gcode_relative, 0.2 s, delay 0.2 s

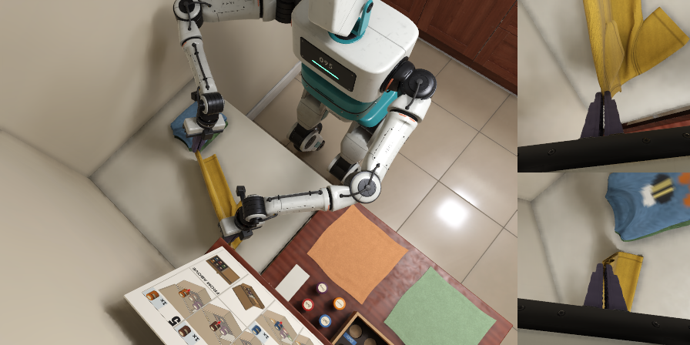R 555 -237 152, 42 -19 -89, -81 37 -46, 4. L 703 82 153, 42 -19 -89, -81 37 -46, 4. Base. Camera 677 375 1348, -16 -30 -94, -69 72 -11

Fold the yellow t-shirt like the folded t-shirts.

T1 G91 G1 X-12.6 Y6.1 Z-11.5 A-0.4 B-1.1 C-0.1 S1.2
T2 G91 G1 X-13.3 Y5.8 Z-12.2 A-0.4 B-1.1 C-0.1 S0.0
